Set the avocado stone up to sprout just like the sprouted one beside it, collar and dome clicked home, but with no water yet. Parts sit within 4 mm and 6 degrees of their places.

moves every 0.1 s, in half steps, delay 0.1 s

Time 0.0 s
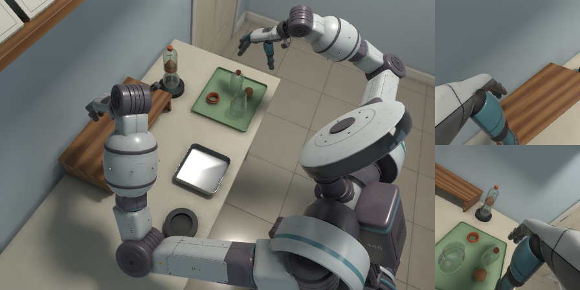C559 R557732498500600500415500552119t521486652i530630654m506630655e686722481 L434720398500600500586500448119t521514652i530370654m506370654e463748306

hold
R496506502500498500500t500503501i500497501m500496500
R489514504500494500500t500507501i500493501m500493500
R479524506500490500500t500510501i500490501m500490500
R472534507500488500500t500511500i500490500m500489500
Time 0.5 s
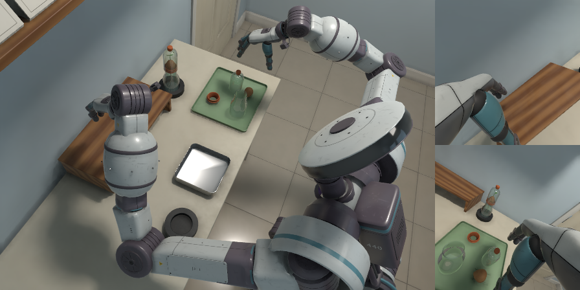C559 R555735498500600500413500549109t521493653i530622655m506624654e686720481 L434720398500600500586500448119t521514652i530370654m506370654e463748306

R462544509500484500500t500504500i500494500m500496500
R454554510500478500500t500511501i500494501m500496500
R453554511500478503500t500502500i500500499
R458548511500482503500t500503500i500497500m500495500
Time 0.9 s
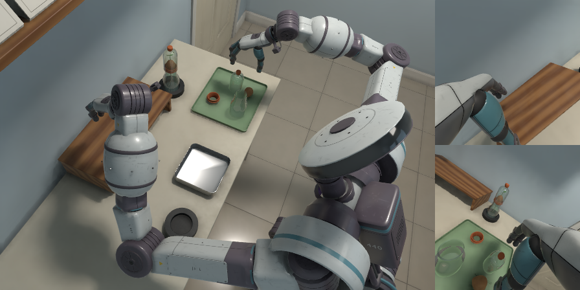C559 R545746501500600500406500534092t522503654i530615655m506617654e683708483 L434720398500600500586500448119t521514652i530370654m506370654e463748306

R469538508500486503500t500512500i500493500m500495500
R476526506500490503500t499500500i500499500m500499500
R486518504500494503500t500504500i500497500m500498500
Rt500494499i500503499m500501500
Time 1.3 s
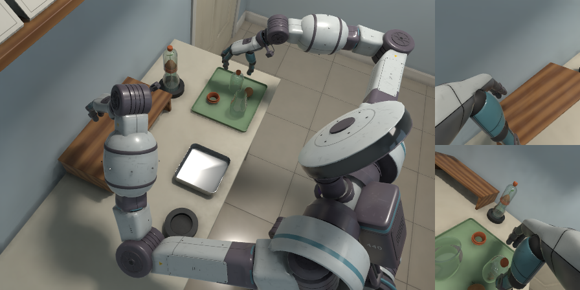C559 R541751502500600500404500528086t521507654i530612655m506614654e680696485 L434720398500600500586500448119t521514652i530370654m506370654e463748306

Rm500499500
R500500500500500500500i500502500m500501500
Rt500498500
hold
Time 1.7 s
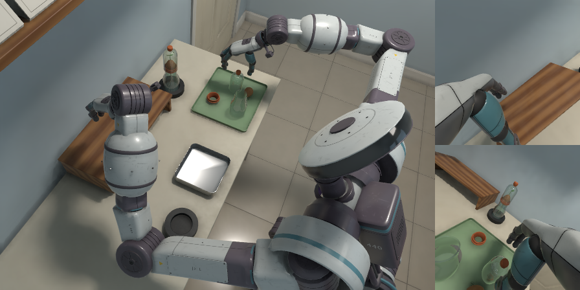C559 R541751502500600500404500528090t521503653i530613655m506614654e680696485 L434720398500600500586500448119t521514652i530370654m506370654e463748306

R500504500
R501510499
R504518498
R505524497
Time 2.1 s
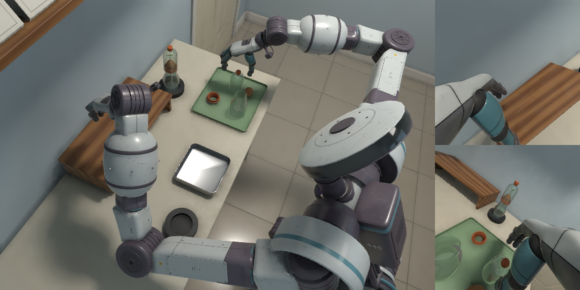C559 R541754502500600500404500528091t521503653i530613655m506614654e681698484 L434720398500600500586500448119t521514652i530370654m506370654e463748306

R507532498m500499500
R506538500
R503538500
R500534500
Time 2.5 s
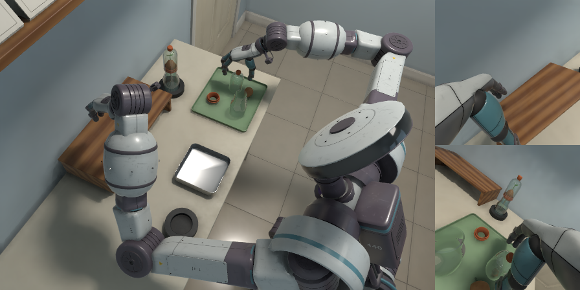C559 R542761502500600500404500528090t521502653i530613655m506613654e682702484 L434720398500600500586500448119t521514652i530370654m506370654e463748306

R500528500
R500522500
R500512500
hold
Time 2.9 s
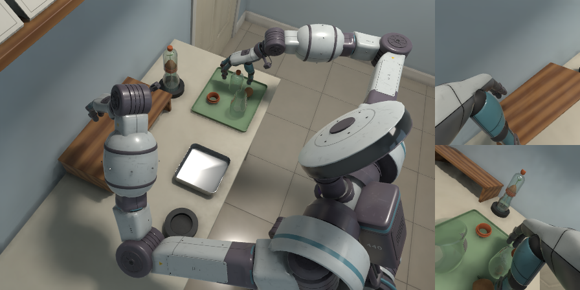C559 R542765502500600500404500528090t521503653i530613655m506613654e681701484 L434720398500600500586500448119t521514652i530370654m506370654e463748306

hold
R500500500t500501500
Rt500505500i500497500m500496500
Rt500506500i500496500m500495500
Rt500506500i500496500m500495500
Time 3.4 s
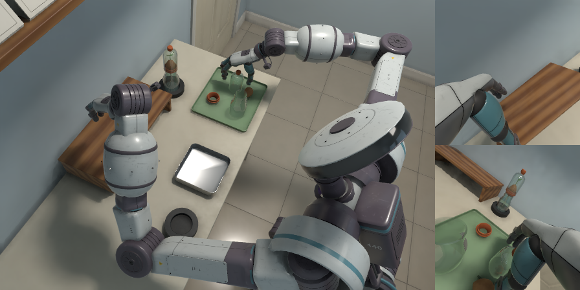C559 R542765501500600500404500528082t521507653i530610655m506609654e681701484 L434720398500600500586500448119t521514652i530370654m506370654e463748306

Rt500505500i500495500m500495500
Rt500505500i500495500m500495500
Rt500505500i500495500m500495500
Rt500505500i500495500m500495500
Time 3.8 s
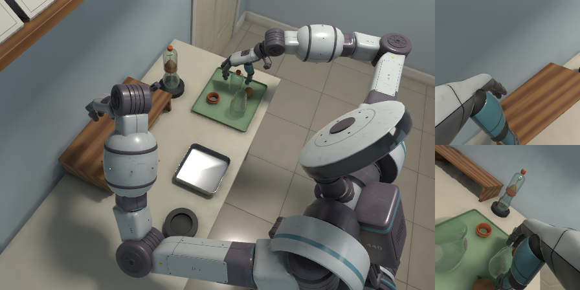C559 R542765501500600500404500528072t521512653i530605655m506604655e681701484 L434720398500600500586500448119t521514652i530370654m506370654e463748306

Rt500505500i500495500m500495500
Rt500504500i500495500m500495500
Rt500504500i500495500m500495500
Rt500504500i500495500m500495500
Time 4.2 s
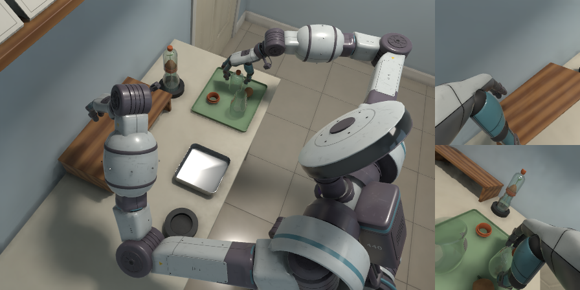C559 R542765501500600500404500528061t521517653i530599655m506598655e681701484 L434720398500600500586500448119t521514652i530370654m506370654e463748306

Rt500504500i500495500m500495500
Rt500504500i500495500m500495500
Rt500499500i500499500m500499500
Rt501511499i500494499m500497499
Rt501522497i500487498m500494498
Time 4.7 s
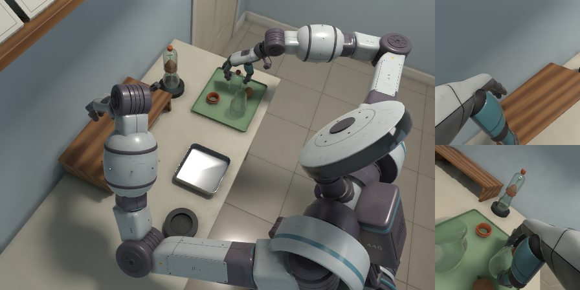C559 R542765501500600500404500528055t522519653i530595655m506594655e681701484 L434720398500600500586500448119t521514652i530370654m506370654e463748306

Rt502531494i500482496m500491497
Rt502528494
Rt502530493i499480496m500488497
hold
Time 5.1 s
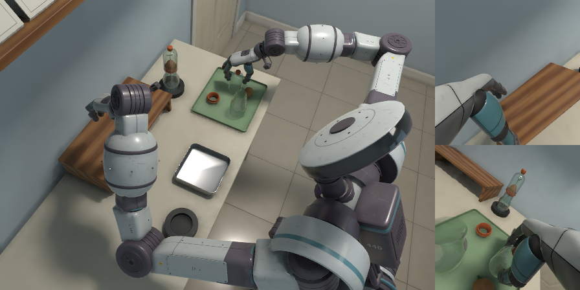C559 R542765502500600500404500528052t522522653i530593654m506594654e681701484 L434720398500600500586500448119t521514652i530370654m506370654e463748306

hold
hold
hold
R500492500
R500484500
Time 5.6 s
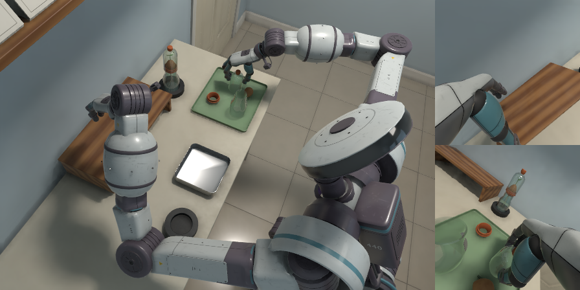C559 R542765502500600500404500528052t522522653i530594654m505594654e681702484 L434720398500600500586500448119t521514652i530370654m506370654e463748306

R500476500
R500468500
R501458499
R501452499
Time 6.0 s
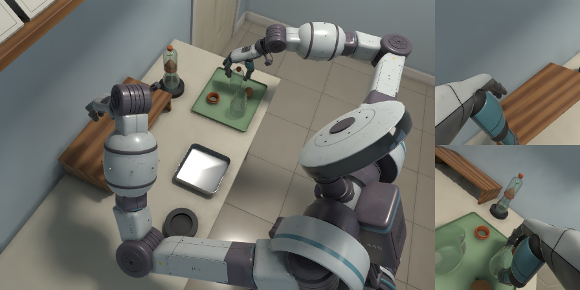C559 R542757501500600500404500528052t522522653i530594654m505594654e682702484 L434720398500600500586500448119t521514652i530370654m506370654e463748306

R500454500
R500462500
R497472500
R497482500
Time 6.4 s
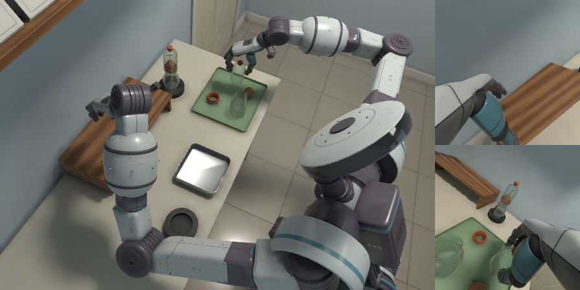C559 R542750501500600500404500528052t522522653i530594654m505594654e682700484 L434720398500600500586500448119t521514652i530370654m506370654e463748306

R500490500
hold
Rt501529493
hold
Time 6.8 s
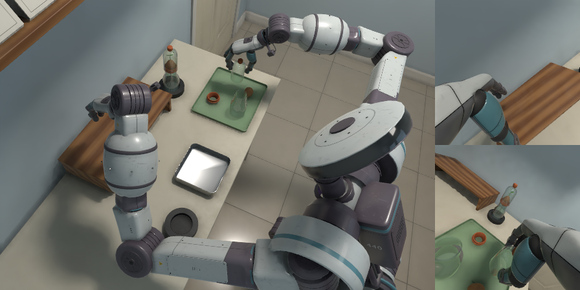C559 R542749501500600500404500528052t522522653i530594654m505594654e682700484 L434720398500600500586500448119t521514652i530370654m506370654e463748306

hold
B498497501
B493492502
B488486504
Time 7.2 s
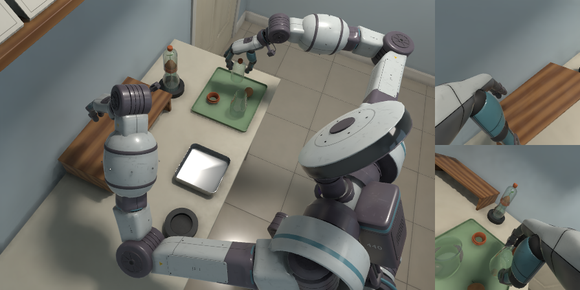C559 R543749502500600500404500528052t521522653i530593654m505594654e683700485 L434721398501600500586499449119t521514652i530370654m506370654e464748306

B483480506
B479475508
B475470509
B473467510
